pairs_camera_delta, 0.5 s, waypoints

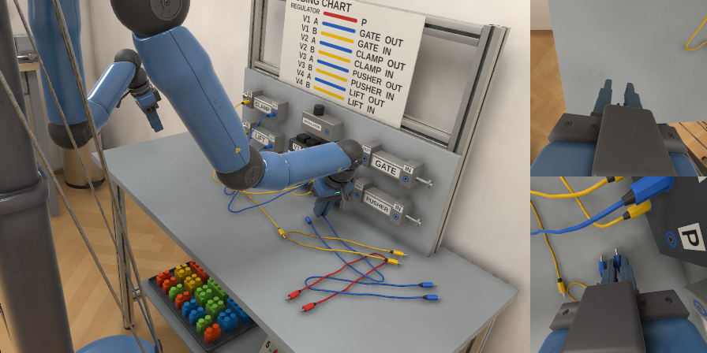R 155 94 1257, -21 67 72, 91 -14 39, 11. L -349 -165 1453, 23 76 60, 48 45 -75, 25. Base. Camera 702, 8 -88 -48

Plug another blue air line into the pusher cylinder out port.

R: position x=+13 y=-61 z=-36 rotation rx=-2.6 ry=+29.3 rz=+16.1 grip=-11 | L: position x=-1 y=-1 z=-1 rotation rx=+0.1 ry=-0.4 rz=-0.5 | base forward=+0 left=+0 turn_left=+0.0
